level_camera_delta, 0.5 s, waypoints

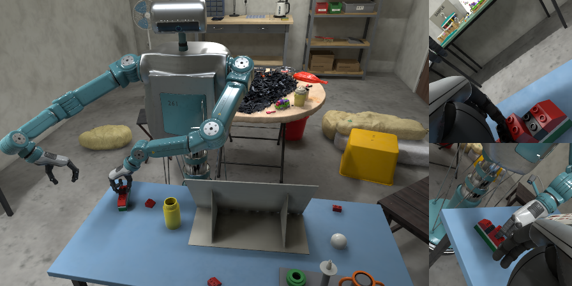R -599 695 909, 0 100 0, 95 0 30, 47, tips 15 16 124, 24 78 125, 7 78 125. L -408 794 957, -3 100 -1, 99 3 10, 15, tips 17 -26 124, 16 -67 125, 7 -45 63. Base. Camera 859, -2 52 86, 100 3 0

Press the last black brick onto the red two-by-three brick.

R500500500500500500499t500500500m500500500 L500493500500500500485t500484496i502516496m500500500 B500500500
